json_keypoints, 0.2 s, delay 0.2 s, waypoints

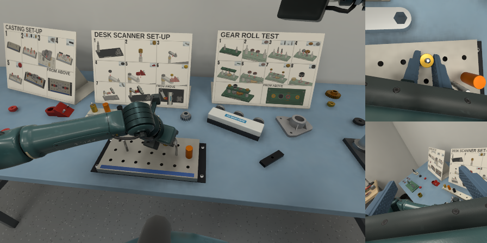R 370 -86 473, 71 70 -7, 68 -70 -22, 110. L 505 -3 47, 46 -25 -85, -48 -88 0, 21. Base. Camera 112 -10 480, 73 -9 -67, -12 -99 0
{"right": {"points": [285.1, -170.6, 481.5, 326.1, -40.6, 487.8, 414.0, -131.8, 458.6]}, "left": {"points": [450.3, 26.5, 149.5, 495.4, -21.2, 47.0, 515.0, 14.6, 47.0]}, "base": [0.0, 0.0, 0.000]}

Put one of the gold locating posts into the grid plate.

{"right": {"points": [285.2, -170.5, 481.6, 326.1, -40.5, 487.8, 414.0, -131.7, 458.6]}, "left": {"points": [449.9, 26.2, 144.7, 500.6, -11.7, 42.2, 510.0, 6.0, 42.3]}, "base": [0.5, -0.3, 0.000]}
